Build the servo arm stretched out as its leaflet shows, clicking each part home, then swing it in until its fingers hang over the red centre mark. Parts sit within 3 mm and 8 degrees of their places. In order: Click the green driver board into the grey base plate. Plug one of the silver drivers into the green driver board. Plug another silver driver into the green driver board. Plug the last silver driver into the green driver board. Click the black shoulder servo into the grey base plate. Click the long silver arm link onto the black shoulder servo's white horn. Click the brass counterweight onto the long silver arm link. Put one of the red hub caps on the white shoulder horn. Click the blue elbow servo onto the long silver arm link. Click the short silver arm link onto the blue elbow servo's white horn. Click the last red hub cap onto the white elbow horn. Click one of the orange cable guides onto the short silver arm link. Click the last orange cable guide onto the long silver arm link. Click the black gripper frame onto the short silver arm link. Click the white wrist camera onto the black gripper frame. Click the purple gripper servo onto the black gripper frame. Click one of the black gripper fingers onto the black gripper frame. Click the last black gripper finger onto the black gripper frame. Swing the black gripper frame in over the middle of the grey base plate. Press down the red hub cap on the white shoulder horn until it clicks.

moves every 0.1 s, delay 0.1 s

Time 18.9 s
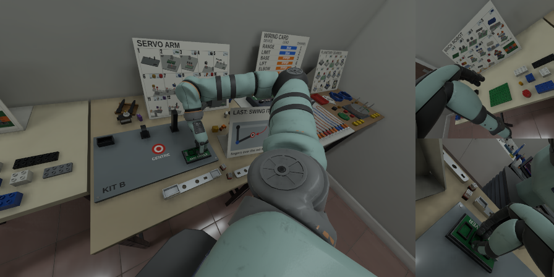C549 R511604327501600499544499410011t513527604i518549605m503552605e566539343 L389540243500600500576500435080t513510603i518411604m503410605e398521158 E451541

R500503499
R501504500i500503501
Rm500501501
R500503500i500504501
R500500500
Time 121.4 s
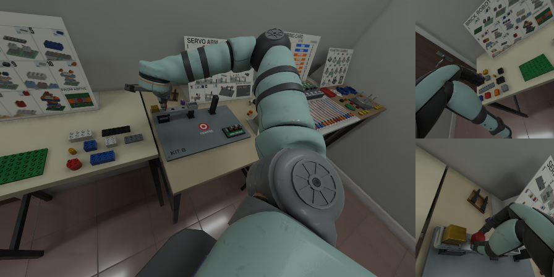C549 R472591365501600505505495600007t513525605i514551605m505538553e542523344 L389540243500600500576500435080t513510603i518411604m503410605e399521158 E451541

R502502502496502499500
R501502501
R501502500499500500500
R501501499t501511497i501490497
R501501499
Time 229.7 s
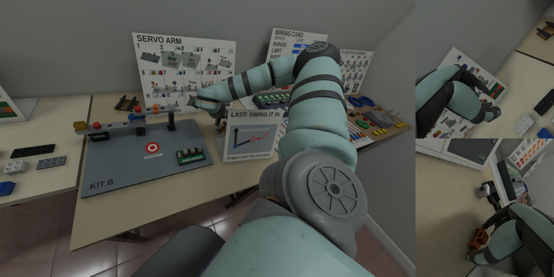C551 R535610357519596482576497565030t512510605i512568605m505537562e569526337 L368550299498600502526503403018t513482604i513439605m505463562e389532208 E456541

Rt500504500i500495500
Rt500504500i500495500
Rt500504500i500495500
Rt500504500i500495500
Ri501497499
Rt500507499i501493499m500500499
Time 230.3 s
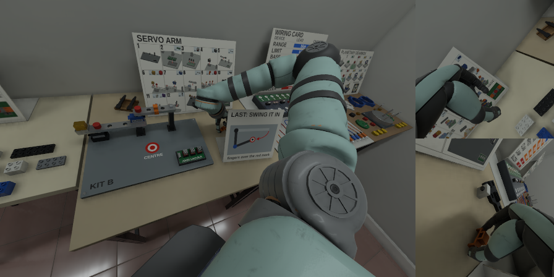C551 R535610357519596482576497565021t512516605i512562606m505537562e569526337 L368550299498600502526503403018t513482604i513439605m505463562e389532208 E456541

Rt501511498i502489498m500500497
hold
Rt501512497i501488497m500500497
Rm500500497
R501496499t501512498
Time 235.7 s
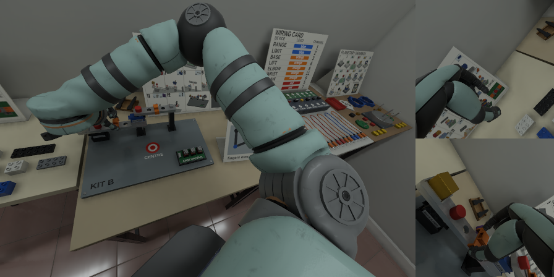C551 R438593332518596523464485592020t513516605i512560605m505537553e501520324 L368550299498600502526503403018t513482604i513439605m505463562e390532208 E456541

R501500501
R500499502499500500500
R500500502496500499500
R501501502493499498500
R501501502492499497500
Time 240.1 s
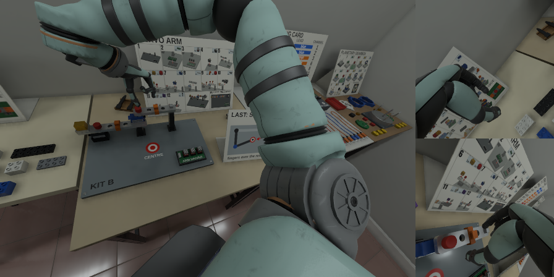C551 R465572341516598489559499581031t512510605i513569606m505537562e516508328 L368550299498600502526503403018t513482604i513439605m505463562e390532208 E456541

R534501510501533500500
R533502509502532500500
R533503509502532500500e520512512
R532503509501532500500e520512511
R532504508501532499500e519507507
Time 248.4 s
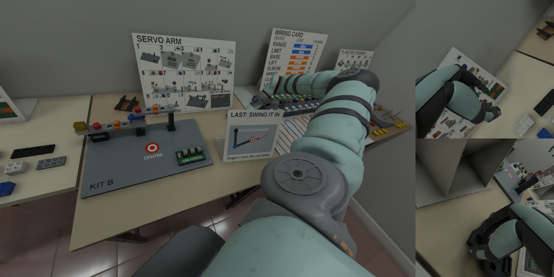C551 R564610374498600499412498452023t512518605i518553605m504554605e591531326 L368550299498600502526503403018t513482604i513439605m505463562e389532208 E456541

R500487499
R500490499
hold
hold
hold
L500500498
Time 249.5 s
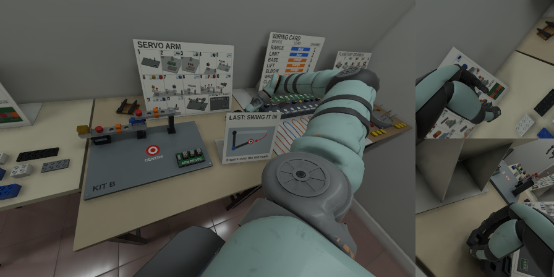C550 R562610376498600499412497452023t512518605i518553605m504554605e590531327 L366554301498600502526503403018t513482604i513439605m505463562e388534209 E456541

Re493493507 L500500498e507490501
Re493494506 Le507490501
Re493495505 Le506490501
R500498499e493495504 L500499498e506491502
Re494496503 Le506493502
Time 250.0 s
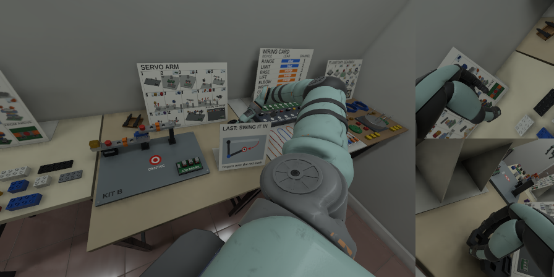C548 R556623382497600499413497451023t512518605i518553605m504554605e581540336 L361568305498600502526503404018t513482604i513439605m505463562e386541213 E456541

Re495497502 Le505493502
R500498498t501520495 L501499498
hold
hold
hold
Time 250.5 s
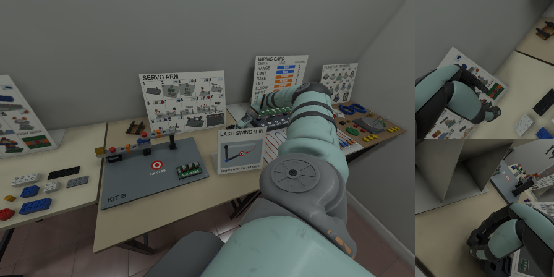C547 R553629384498600499413497451023t512518605i518553605m504554605e577545339 L358574307498600502527503404018t513482604i513439605m505463562e386545215 E456541

L500497498
hold
hold
R500481497500492499500
R498464495500482499500
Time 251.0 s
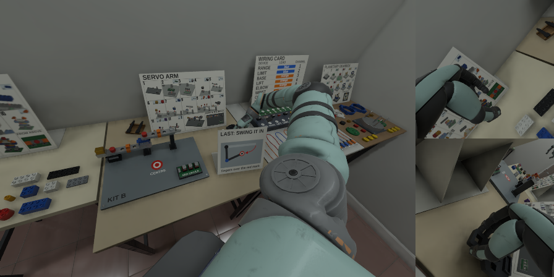C547 R554629384498600499413498451023t512518605i518553605m504555605e578545339 L358574307498600502527503404018t513482604i513439605m505463562e386545215 E456541

R495455491500475499500
R494451488500470498500
R492452486500468498500
R490456484500467498500e496481498
R489459482500467497500
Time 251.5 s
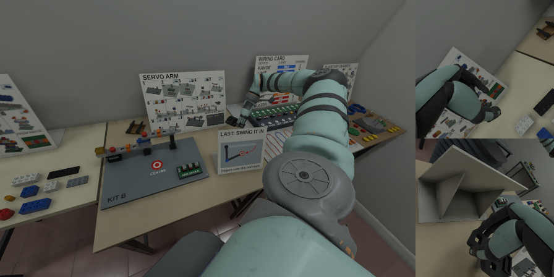C547 R551606380501600500445500416023t512518605i518553605m504555605e579535336 L358574307498600502527503404018t513482604i513439605m505463562e386545215 E456541

R487462481501467497500
R486465481501467498500 L500499498
R485466482500468498500
R483469482500468498500
R482470482501467499500
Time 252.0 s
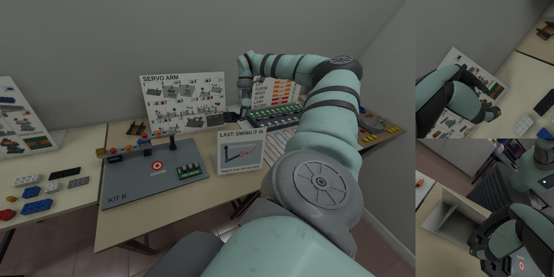C547 R544588371503600504505504400023t512518605i518553605m504555605e579527334 L358575308498600502527503404018t513482604i513439605m505463562e386545215 E456541

R481471482501467499500
R480473482501468499500
R479474484502468500500
R479475485502468500500
R477477485501468500500e483479500
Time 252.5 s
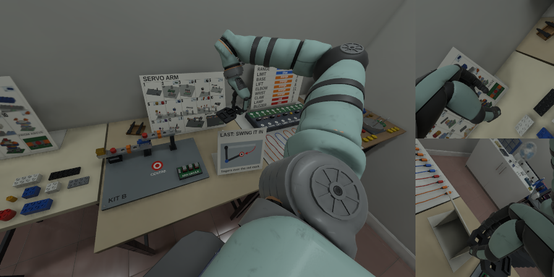C547 R534573362500600509563507422023t512518605i518553605m504555605e576522334 L358575308498600502527503404018t513482604i513439605m505463562e386545215 E456541

R476478487501468500500e481477499
R475479488502468500500
R474481489501468501500
R473482491501468501500
R472484493501468502500
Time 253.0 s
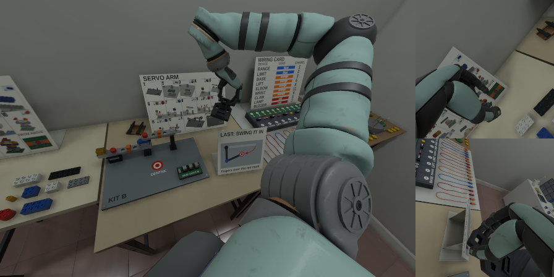C547 R520562356493599510596509474023t512518605i518553605m504555605e568511333 L358574308498600502527503404018t513482604i513439605m505463562e386545215 E456541

R470487494501469502500
R469489496501469502500
R468492499501468502500
R467495501500468503500
R467500503500468503500
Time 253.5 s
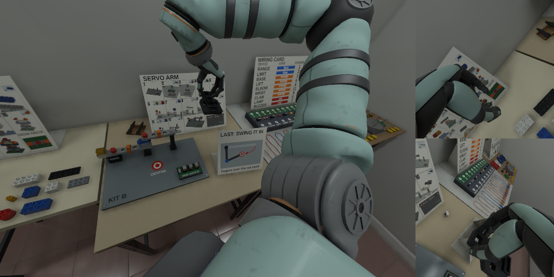C547 R502556353486599506593511535023t512518605i518553605m504555605e559505333 L358574308498600502527503404018t513482604i513439605m505463562e386545215 E456541

R467505505500468503500t503520494
R468510506500468503500
R469515508500468503500
R473522509499469503500
R476527509499468503500
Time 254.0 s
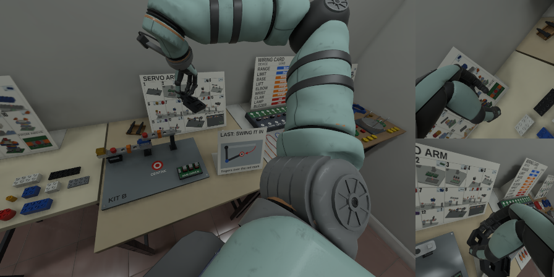C547 R483560356483598494554514583023t512519604i518553605m504555605e553508336 L358574308498600502527503404018t513482604i513439605m505463562e386545215 E456541

R480532509499468503500
R484537509499468503500
R488543507498468503500
R491546506498470503500
R495544504499474503500
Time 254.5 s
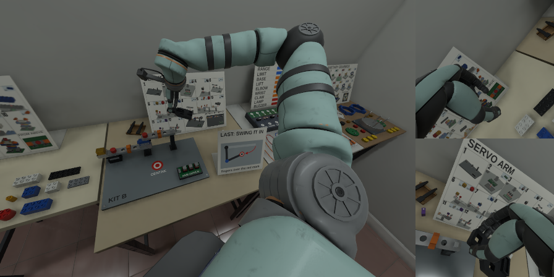C547 R472580360488598481495518598023t512519604i518553605m504555605e553519341 L358574308498600502527503404018t513482604i513439605m505463562e386545215 E456541

R498538502499478502500
R500529501499487501500
R501520500499495501500
R501509500500499501500
hold
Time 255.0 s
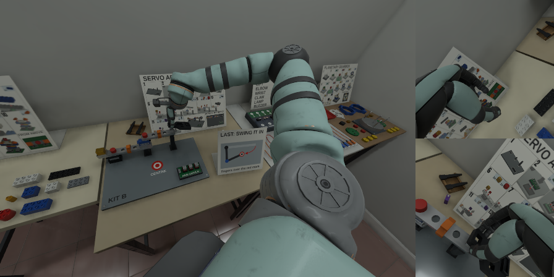C547 R470599361493597476462520590023t512519604i518553605m504555605e553528344 L358574308498600502527503404018t513482604i513439605m505463562e386545215 E456541

R501499499
hold
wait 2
R502498499
R502498500
hold
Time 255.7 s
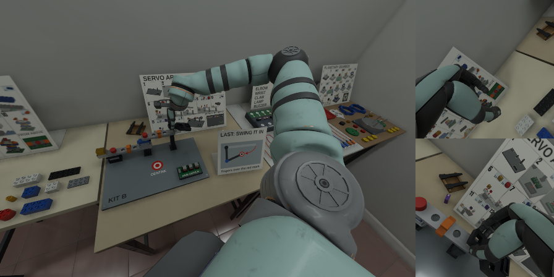C547 R470600361493597476463519591023t512519604i518553605m504555605e554528344 L358574308498600502527503404018t513482604i513439605m505463562e386545215 E456541

hold
hold
R500501497502498498500
R500502496504497496500
R500502498
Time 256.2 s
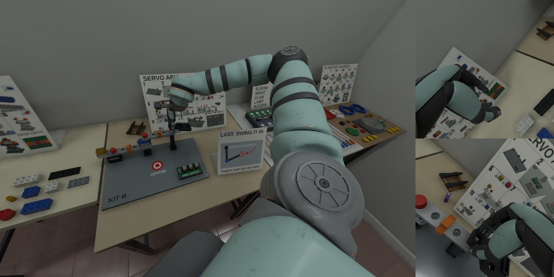C547 R470601361495597478461518590023t512519604i518553605m504555605e553528344 L358574308498600502527503404018t513482604i513439605m505463562e386545215 E456541

R500502498m500493497
R500502498
hold
R500499498
R499499496501500499500
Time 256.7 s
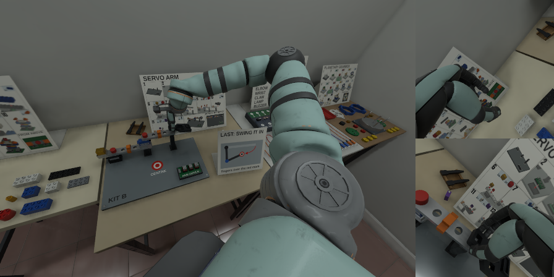C547 R470602361496598479461518590023t512519604i518553605m503554605e552529345 L358574308498600502527503404018t513482604i513439605m505463562e386545215 E456541

R499499495504500498500
R499499496507501497500
R499500496510502496500
R499500496512501495500
R499500497512501495500
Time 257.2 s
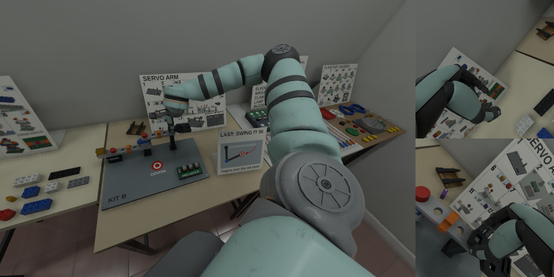C547 R470603360501600492463508593023t512519604i518553605m503554605e548528345 L358574308498600502527503404018t513482604i513439605m505463562e386545215 E456541

R500501498511501496500
R500499498506500497500
R501498499502500499500
R501499499t501520495
hold
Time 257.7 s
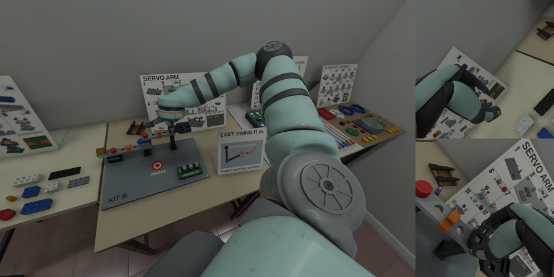C547 R470604360506600504464498593023t512519604i518553605m503554605e543527345 L358574308498600502527503404018t513482604i513439605m505463562e386545215 E456541

hold
hold
R501500499501500499500
R501502499
R500502499501500499500
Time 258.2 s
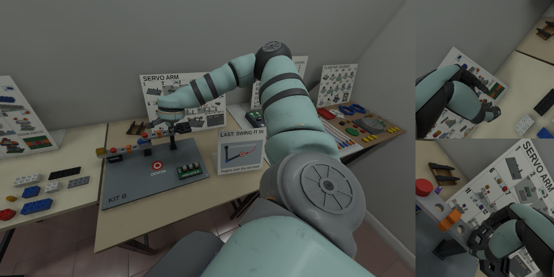C547 R470604360507600505464498593023t512518604i518553605m503554605e543527345 L358574308498600502527503404018t513482604i513439605m505463562e386545215 E456541

R500502498501500499500
R501502499
R501503499
hold
hold
R501500499
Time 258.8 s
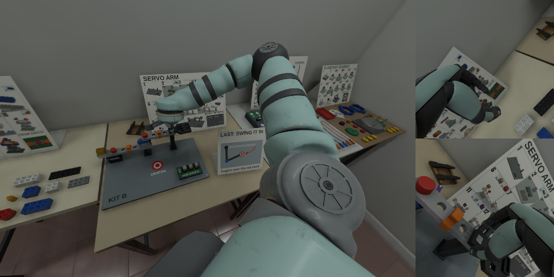C547 R470605360508600506464497593023t511519604i518553605m503554605e541528345 L358574308498600502527503404018t513482604i513439605m505463562e386545216 E456541

R501499499
R501497499
R501496499
hold
hold
hold
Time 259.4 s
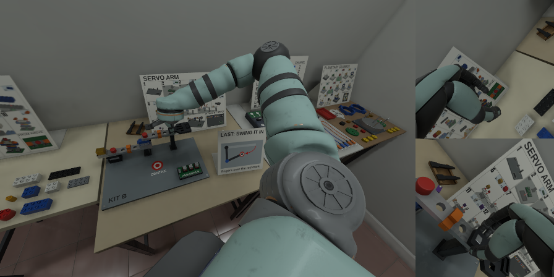C547 R470605359508600506464498593023t511518604i518553605m503554605e542527345 L358574308498600502527503404018t513482604i513439605m505463562e386545215 E456541

Rt501510498i500493498m500496499
Rt499500500i500499500m500499500
Rt500499500i500501500m500501500
Rt500499500i500502500m500502500
Rt500499500i500502500m500503500
Rt500498500i500503500m500503500
Rt501494500i500510500m500508500
Rt501496500
Rt501499500
